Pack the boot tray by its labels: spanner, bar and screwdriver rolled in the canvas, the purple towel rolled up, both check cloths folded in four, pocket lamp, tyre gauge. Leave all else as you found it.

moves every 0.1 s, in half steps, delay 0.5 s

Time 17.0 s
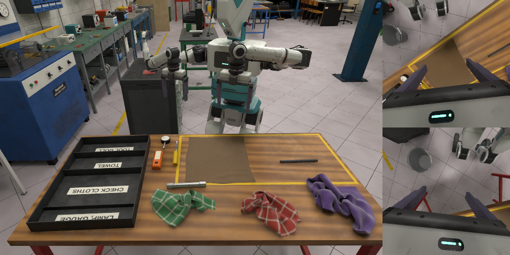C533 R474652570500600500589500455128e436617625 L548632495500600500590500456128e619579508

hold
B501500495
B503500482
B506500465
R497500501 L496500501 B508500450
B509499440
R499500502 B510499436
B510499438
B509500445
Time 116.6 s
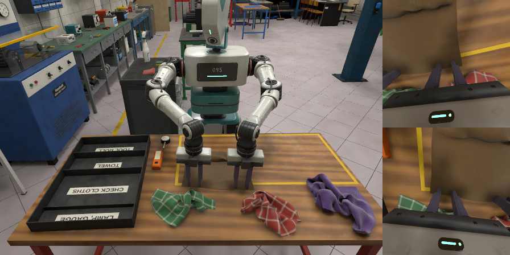C533 R498680422500600499599500489032e459603485 L547681418500600500599500489032e584606482

L497508501
R502508501500500500490 L497508501502500501490
R502508501500500500490 L496508501502500501490
R502508501 L497508501500500500497
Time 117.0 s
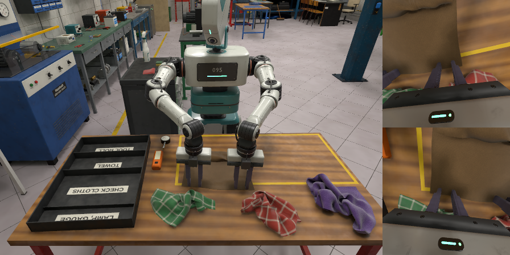C533 R498680422500600499599500489032e459603485 L547681418500600499599500489032e583606482

R502508501502500501497 L497508501
R503508499502500501493 L496508501502500501493
R503508499
R502508501500500500496 L496508501503500499490
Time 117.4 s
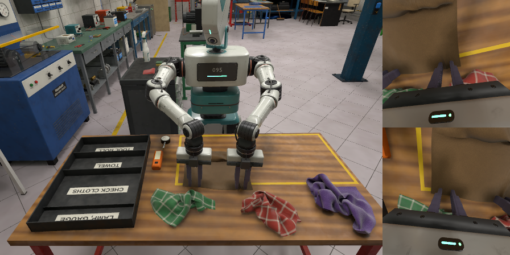C533 R499680422500600499599500489023e460603485 L546681418500600499599500490023e583606482

R502508501
R502508501502500501497 L497508501500500500496
L497508501
R502508501500500500497 L500508500500500500497
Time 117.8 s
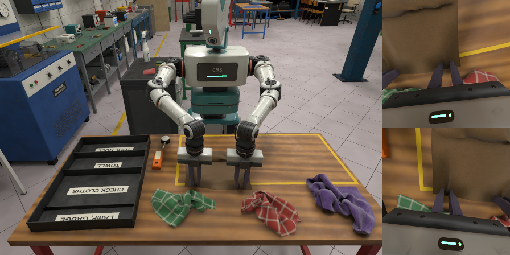C533 R499680422500600500599500489016e461603484 L546681418500600499599500490016e583606482

R502508501 L497508501
R500508500
L500508500
R500508500
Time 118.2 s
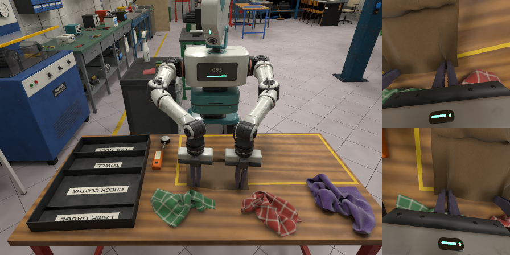C533 R500680422500600499599500489008e461603484 L545681418500600499599500490008e581606482

hold
hold
hold
R500506500502502501500 L497504501503500499500
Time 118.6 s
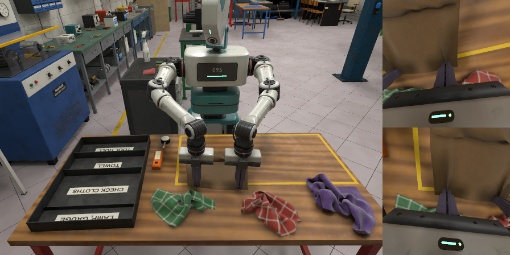C533 R501680422500600499599500489003e461603484 L544681418500600499599500489003e582606482

R502500501 L499500502
R501490503 L499490504500502500500
R502478507498500499500 L500476506497502501500
R502464513494500500500 L503464511493500502500
R500458519491500501500 L503458518493500502500
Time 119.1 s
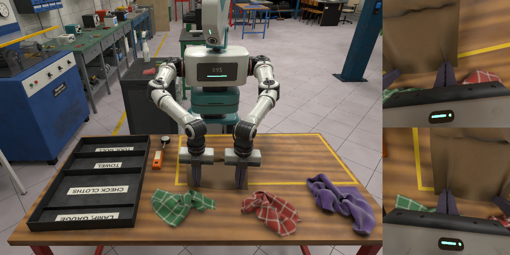C533 R501680422500600499599500489003e462603484 L544681418500600499599500490003e581606482

R503456524491500501500 L503456522493500502500
R504456527491500501500 L503456524491500501500
R504456531491500501500 L504456531489500501500
R504458539489500501500 L504454539489500501500
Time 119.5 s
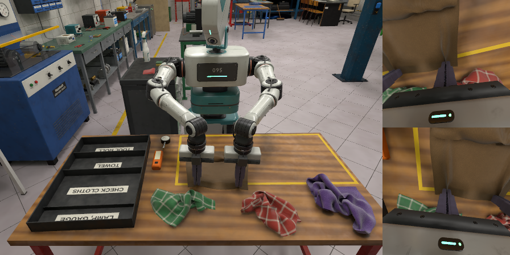C533 R501678422500600499599500488003e461602484 L544678419500600499599499489003e584604482

R504458546487500500500 L505456548489500503500
R504458552487500500500 L505458554489500503500
R506464553489500503500 L507466555489500503500
R506474553489500503500 L505476554489500501500
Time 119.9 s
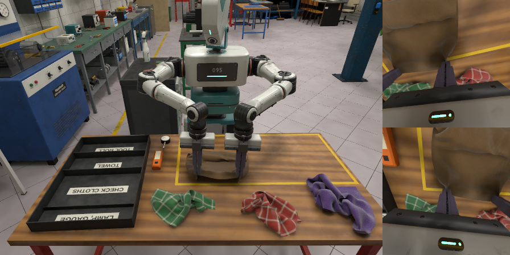C533 R502667428498600491599501488003e452595487 L545668424499600491599499489003e597597481

R506484551489500501500 L504486552489500501500
R504492550491500501500 L504494550489500501500
R505496548491500501500 L505498548491500501500
R506498546491500501500 L504496544494500500500
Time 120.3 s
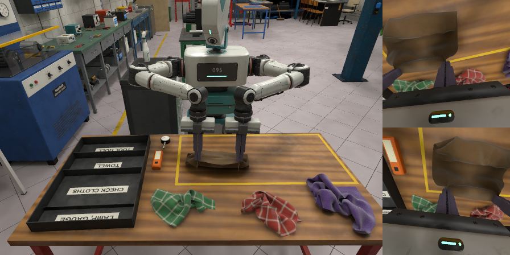C533 R503658438498598480599500488003e442587491 L546658435498598480599500489003e610590484

R504498544493500502500 L505496542494500500500
R502500543493500502500e496486507 L504498544493500502500
R502500543494500500500e496486507 L506500544493500502500
R502500543494500500500e498490506 L506500544494500500500
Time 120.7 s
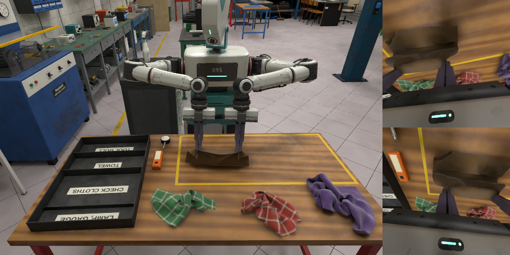C533 R504654450497596471599500488003e437583494 L547655446497596471599500489003e619586488

R503504541496500501500 L505504542494500500500
R503510541496500501500 L506508540494500500500e506492506
R504514539496500501500 L508514540
R504520539495500503500 L506522540496500499500
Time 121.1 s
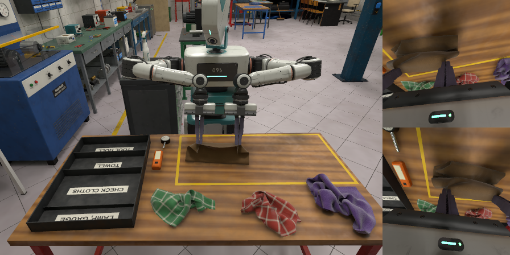C533 R505654458496594466599500488003e435581496 L548655455496594466599500489003e623585490

R505526535495500503500 L505528535496500501500
R504528533496500501500 L503530535496500501500
R502528530 L502528532
R503528528 L501526528498500499500
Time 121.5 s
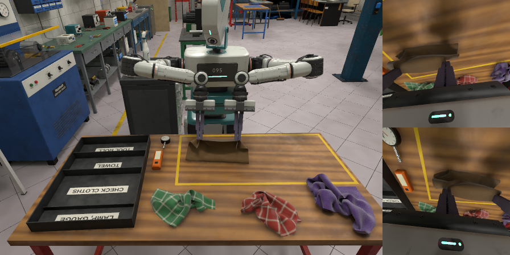C533 R506655469496592461599499488003e435579497 L549656465496592460599500489003e626583492

R504526527500500500500 L503526524
R503524522 L503528522
R502526520 L503526522
R500528519 L502526520
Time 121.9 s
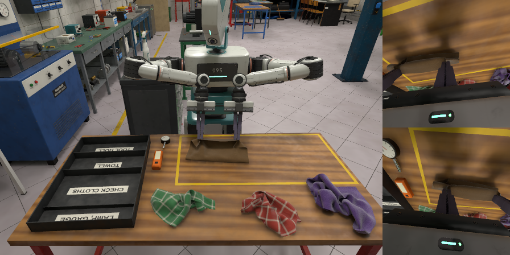C533 R507661476495590457599500488003e438581495 L550662473495590457599500489003e626585491

R501526517 L501526517
R501522515 L502524513
R502518513 L503520511
R501514509 L501514509
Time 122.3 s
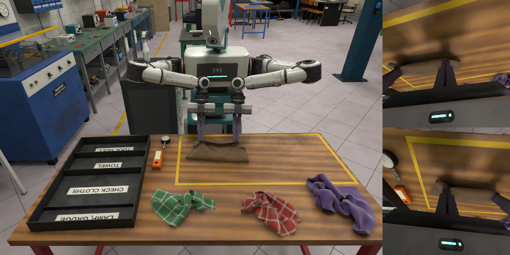C533 R507667482495590457599499488003e441584493 L550668478496590457599500489003e624588490

R498508506
L499502502
R500500500
hold
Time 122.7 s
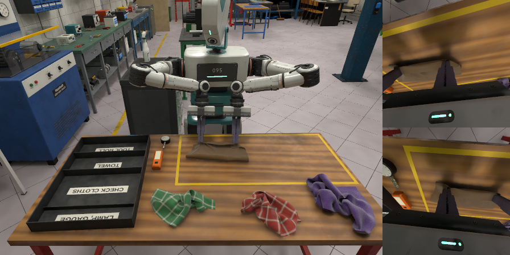C533 R507672485495590457599499488003e443587491 L551673482496590457599500489003e623592488

hold
hold
hold
L502498501
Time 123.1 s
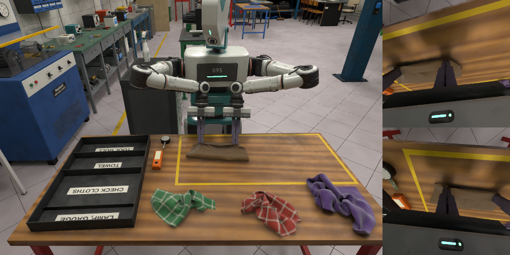C533 R507673486495590457599499488003e444588490 L551674483496590457599500489003e622593488

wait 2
L500500500
hold
R499502502499500502500
R501504503496500501500 L501502503498500499500
R501504503493500502500 L501504504496500501500
R501504504495500503500 L501506504494500500500
R501502504496500501500 L499504502
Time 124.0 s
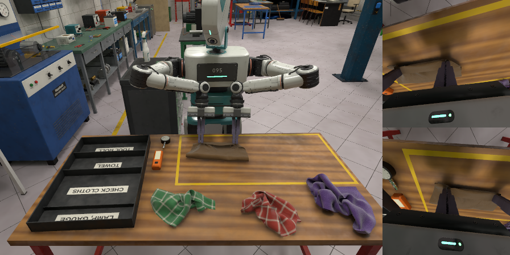C533 R508674486495590457599499488003e444588490 L551674483496590457599500489003e622593488

R499502502
hold
hold
hold
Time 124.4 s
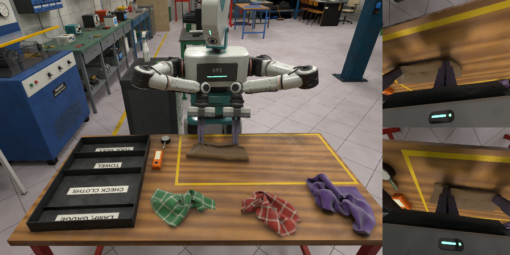C533 R508674487494589454599500488003e446589489 L551675483495589455599500489003e622593488

R500500500500500500527 L500500500499500502527
hold
hold
hold
hold
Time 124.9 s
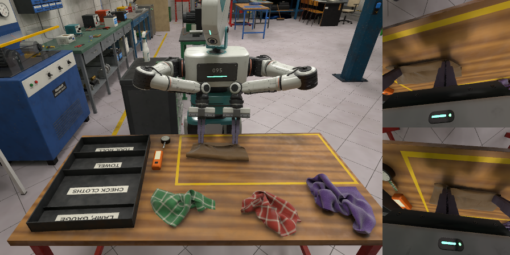C533 R508675487494588453599500488003e448590488 L551675483496589454599499489003e620594487

hold
hold
hold
R499488502504500499504e494484504 L504488501503500499504
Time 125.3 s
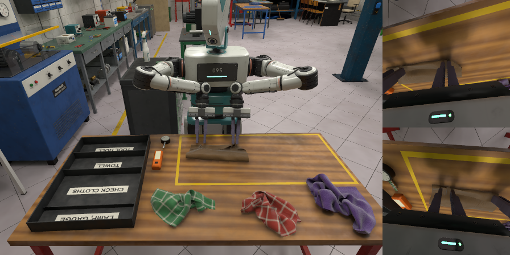C533 R508675487494588453599500488030e448590488 L551675483495588453599500489019e621594487

R499474502507502498507e486474510 L506478502507500498507
R501462503507504498500 L507468504509500499500
R499458504509504497510 L509464505511500497503
R499462504509504497500 L509462503509500499500
R499472502509506497505 L512464502509498499500
R502484501508510496500 L515470499509498499500
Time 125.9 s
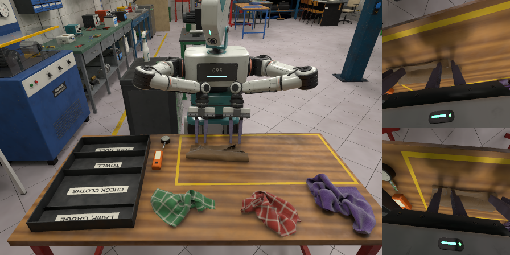C533 R508674487495589454599500488030e447588489 L551674484495589454599500489030e621593488

R503490499506516496504 L518474496507498498503
R504492495506520496500 L523476493506498500500
R505494491504522495504 L529476489506498500500
R508496490504524495500 L537478485506498500500
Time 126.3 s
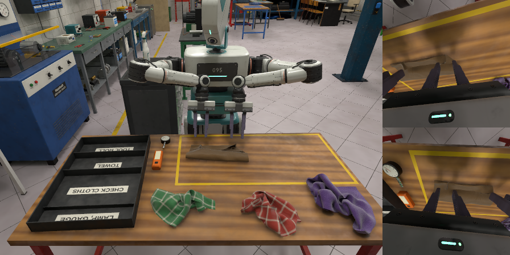C533 R508665488495591460599499485040e442583492 L553666485496592461599499489040e626587491

R510496489504528495504 L540476482504498499504
R511496487506530494500 L545476479504496499500
R511496485506530494505 L549478479507496498500e540496539
R513498481504532493500 L550478477507498498500e538496538
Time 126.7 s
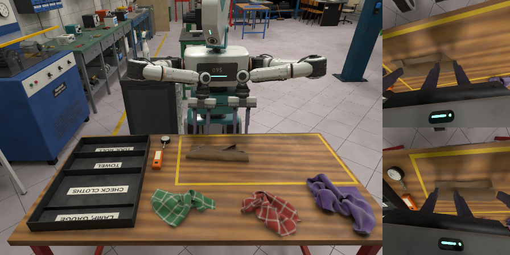C533 R508662488494594465597496474049e441582493 L557660484497594466600499491043e632584495

R515498482504534493504 L551478475504498499503
R516496482507534492500 L552480471504498499500
R517498480507534492504 L554482472505498497500
R518498479506536494500 L554480470505498497500
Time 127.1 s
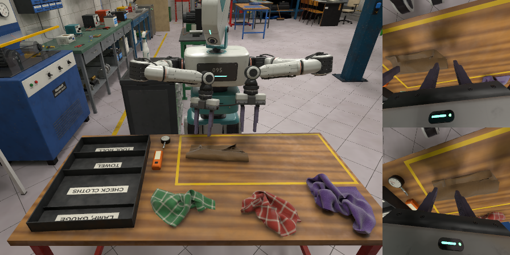C533 R510661485491595470589494455057e444582492 L566655480498595470600500492047e642584502

R518498479504536493504 L557482468504498499503
R519498481505536491500 L557482468504498499500
R519498481507536492505 L554482470504498499500
R517498480507534492500 L552484471504498499500
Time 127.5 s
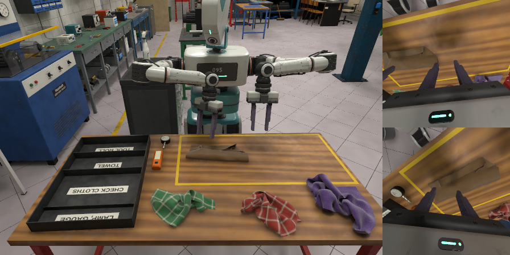C533 R514660481490597477574492433066e446584490 L577650475499597474600500494050e650585511

R519498481505534491504e509500497 L549486472503498499503
R517498480505534491500 L546486471503498499500
R515498482504532493504 L543484472503498499500
R514500484504532493500 L542488476505498497500
